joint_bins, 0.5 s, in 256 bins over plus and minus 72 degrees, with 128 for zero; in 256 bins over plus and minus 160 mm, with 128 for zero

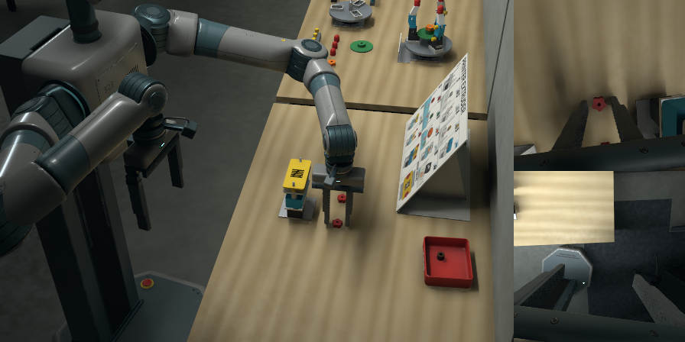R joints 115 63 -83 131 -62 104 -108, 396 -300 363, 0 0 -100, 0 -100 0, 128. L joints 73 26 -86 87 75 -87 -17, 637 125 23, 0 0 -100, -98 -20 0, 42. Torso joints 759. Base. Camera 1057 -1227 1333, -34 70 -63, 92 40 -5

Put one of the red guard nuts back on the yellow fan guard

128 128 128 128 128 128 128 255 127 128 128 128 127 129 128 85 128 128 128 128
